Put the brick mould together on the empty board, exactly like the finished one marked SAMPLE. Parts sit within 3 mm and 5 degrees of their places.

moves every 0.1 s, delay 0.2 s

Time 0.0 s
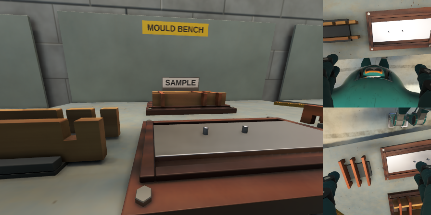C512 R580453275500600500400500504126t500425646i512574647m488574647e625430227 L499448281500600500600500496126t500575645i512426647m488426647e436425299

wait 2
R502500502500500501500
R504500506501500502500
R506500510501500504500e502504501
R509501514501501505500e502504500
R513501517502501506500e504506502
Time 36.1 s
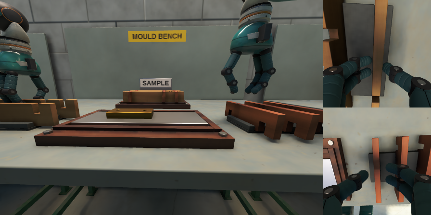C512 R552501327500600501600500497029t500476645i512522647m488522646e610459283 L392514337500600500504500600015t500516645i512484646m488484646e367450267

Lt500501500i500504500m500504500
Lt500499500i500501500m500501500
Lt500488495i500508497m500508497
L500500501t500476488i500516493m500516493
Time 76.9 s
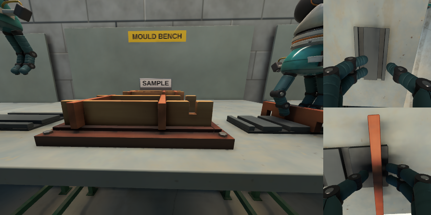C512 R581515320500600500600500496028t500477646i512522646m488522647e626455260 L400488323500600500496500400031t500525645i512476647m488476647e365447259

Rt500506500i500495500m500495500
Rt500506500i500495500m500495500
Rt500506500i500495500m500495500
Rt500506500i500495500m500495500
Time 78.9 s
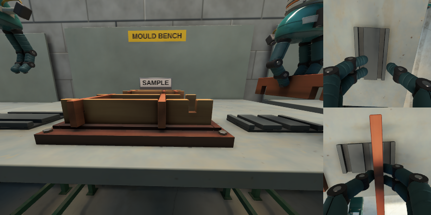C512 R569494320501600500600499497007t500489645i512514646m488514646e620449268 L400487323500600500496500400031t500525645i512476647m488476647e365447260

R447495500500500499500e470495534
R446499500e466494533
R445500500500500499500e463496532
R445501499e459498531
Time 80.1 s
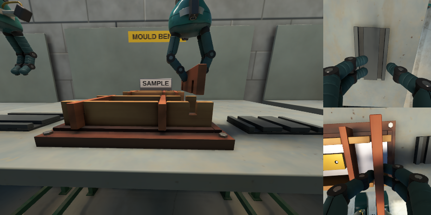C512 R512494319505600500600495497007t500489645i512514646m488514646e581447299 L400489323500600500496500400031t500525645i512476647m488476647e365447259

hold
hold
R500504499500500498500
R499509498500500497500
R499511498
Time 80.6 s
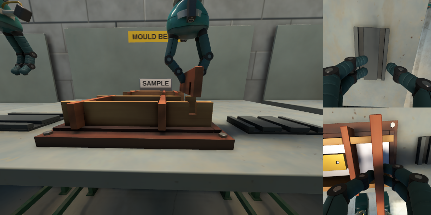C512 R511494320504600500600496497007t500489645i512514646m488514646e580448300 L400488323500600500496500400031t500525645i512476647m488476647e365447259

R500512499
R500512500
R500511500
R500509500
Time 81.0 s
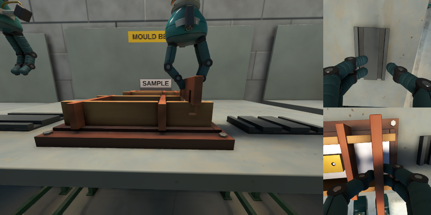C512 R511499319507600500600493497007t500489645i512514646m488514646e579450300 L400488323500600500496500400031t500525645i512476647m488476647e365447259

R500506500
Rt500527484i500475488m500475487
hold
hold
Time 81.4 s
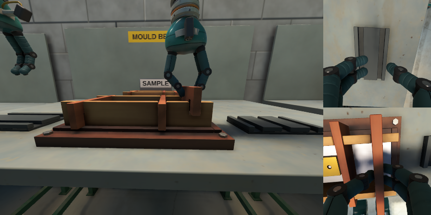C512 R511503319507600500600493497007t500489645i512514646m488514646e579452301 L400488323500600500496500400031t500525645i512476647m488476647e365447259

R500500500
R500501501
R500502501
R500503500
R500504500
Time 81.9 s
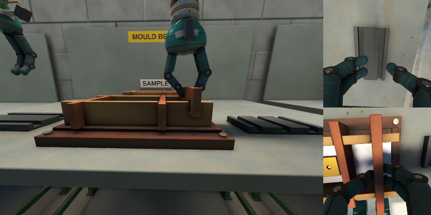C512 R511503319507600500600493497007t500489645i512514646m488514646e579452301 L400488323500600500496500400031t500525645i512476647m488476647e365447259

R500505500
R500507500
R500508500
R500509500
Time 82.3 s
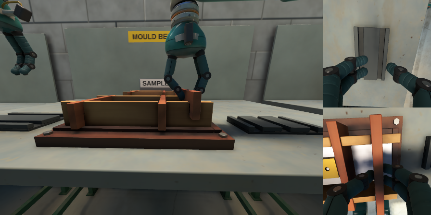C512 R511505319507600500600493497007t500489645i512514646m488514646e579453301 L400488323500600500496500400031t500525645i512476647m488476647e365447259

R500509500
R500507500
R500505500
R500503500
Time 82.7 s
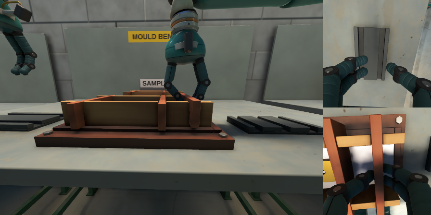C512 R511509319507600500600493497007t500489645i512514646m488514646e580455301 L400488323500600500496500400031t500525645i512476647m488476647e365447259

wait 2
Rt500514494i500487495m500487495
R500500500t500499500i500499500m500499500
Rt500498500i500501500m500501500
R500498499t500498500i500503500m500503500
R500491499t500497500i500504500m500504500
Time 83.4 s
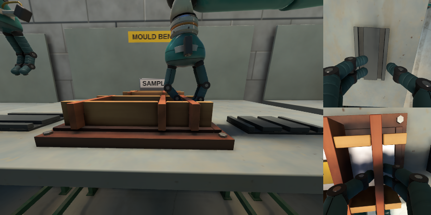C512 R511510319507600500600493497010t500488645i512515647m488515647e580455301 L400489323500600500496500400031t500525645i512476647m488476647e365447259

R500483500t500491500i500508500m500508500
R502477500t500490500
R507473499t500493500i500504500m500504500e505483495
R519472497500500501500
